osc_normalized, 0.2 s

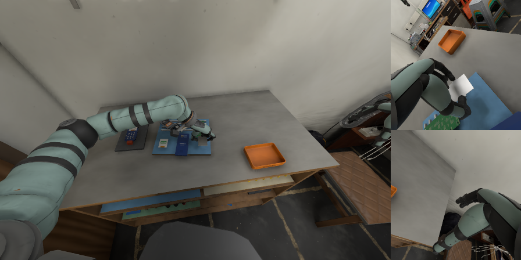R 460 -430 217, 0 0 -100, 100 0 0, 81, tips 13 -10 103, 18 89 104, 3 90 105. L 478 37 57, -1 0 -100, -13 99 0, 23, tips 14 -14 91, 13 -63 92, 5 -37 55. Base. Head 8 41. Camera 145 10 509, 65 11 -75, 15 -99 -2

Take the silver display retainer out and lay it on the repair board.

[0.000, 0.002, 0.001, 0.000, 0.000, 0.000, -1.00, 0.000, 0.000, 0.000, 0.000, 0.000, 0.000, 0.000, 0.000, 0.000, -0.003, -0.025, -0.128, 0.000, 0.000, 0.000, 0.78, 0.000, 0.000, 0.000, 0.000, 0.000, 0.000, 0.000, 0.000, 0.000, 0.000, 0.000, 0.000, 0.000, 0.000]
